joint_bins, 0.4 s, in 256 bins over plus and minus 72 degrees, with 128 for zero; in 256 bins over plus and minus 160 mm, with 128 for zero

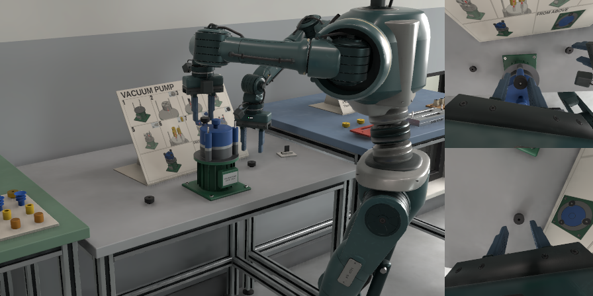R joints 89 39 -120 104 -99 61 -24, 419 -180 65, 0 -1 -100, 100 3 0, 46. L joints 94 11 -99 76 -84 83 18, 503 13 207, 0 1 -100, -72 -70 0, 36. Torso joints 460. Base. Camera -211 1540 655, 37 -87 -31, -92 -39 0

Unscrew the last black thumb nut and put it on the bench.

128 128 128 128 128 128 128 106 127 124 129 116 129 129 120 83 128 128 128 128
